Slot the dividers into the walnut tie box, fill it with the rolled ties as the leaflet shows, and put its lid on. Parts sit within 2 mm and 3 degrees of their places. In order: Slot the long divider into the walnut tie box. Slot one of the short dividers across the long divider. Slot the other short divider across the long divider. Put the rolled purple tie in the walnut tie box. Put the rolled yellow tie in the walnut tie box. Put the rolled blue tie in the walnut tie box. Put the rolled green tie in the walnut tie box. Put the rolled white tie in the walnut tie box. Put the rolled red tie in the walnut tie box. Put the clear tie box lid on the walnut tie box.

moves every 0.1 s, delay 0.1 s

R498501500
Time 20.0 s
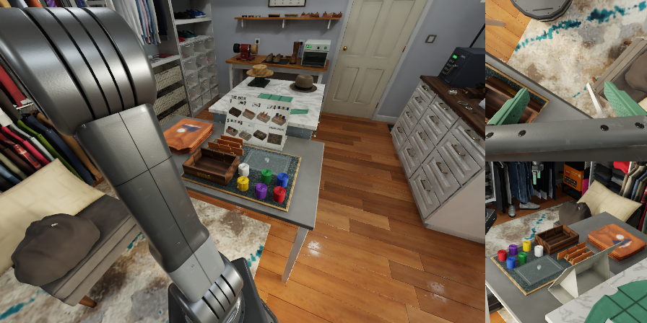C541 R405600366500600500406500467110e456515297

B502502496
B506505487
B512510475
B518514464
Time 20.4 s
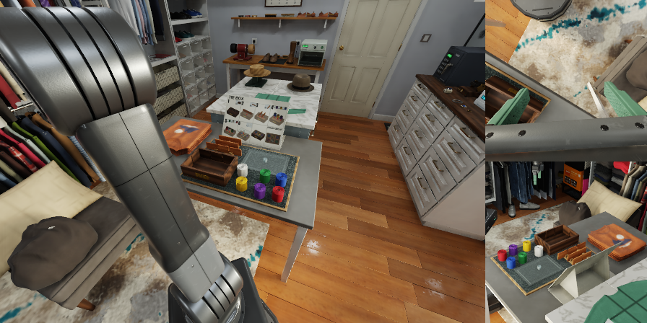C541 R404600365499600500406499467110e456515295

B522517454
B526520446
B530523439
B534526433
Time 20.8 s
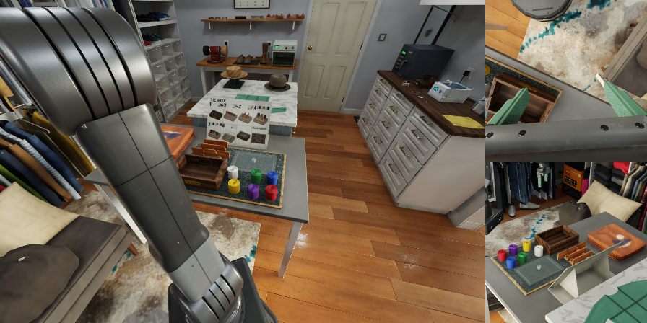C540 R405599367500600501406500467110e458515297

B536528429
B537528426
B536526424
B535524425
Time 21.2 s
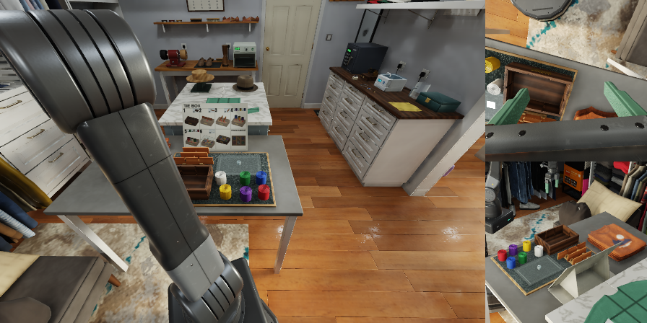C540 R406600369500600500406500467110e458515302

B533522429
B530521436
B525519444
R504501498 B522518452
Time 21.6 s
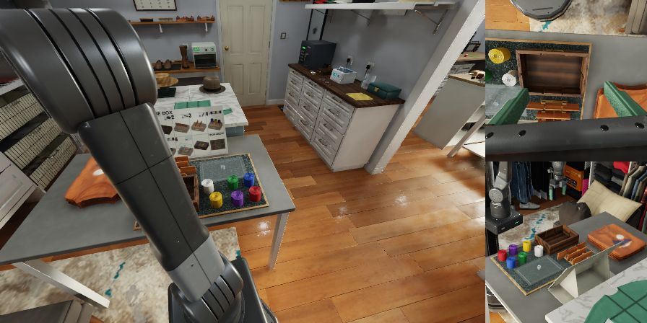C540 R408601368500600500406500467110e463516298

B517514463
B511508476
B505503488
hold
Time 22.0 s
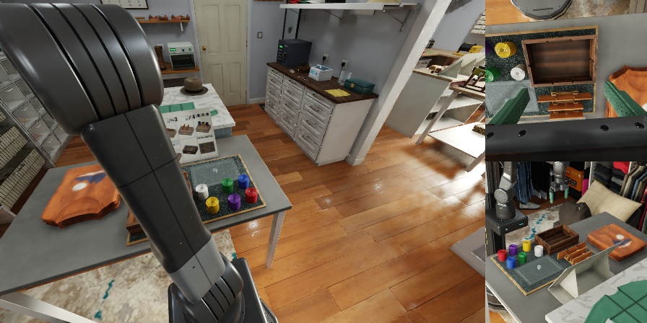C541 R411600367500600500406500467110e465515297

hold
hold
hold
hold
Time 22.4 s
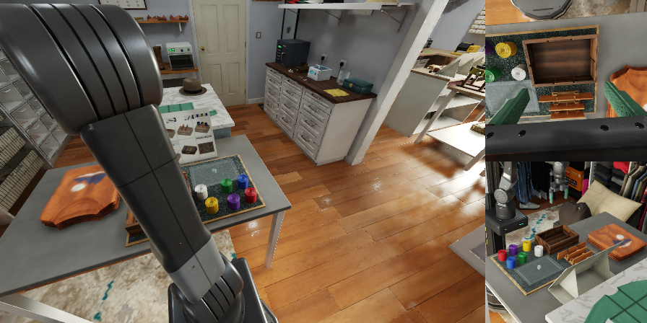C540 R410600367500600500406500467110e464515298

R501501500
R501502501500499500500
R500506502500497500495
R499511504500494500500
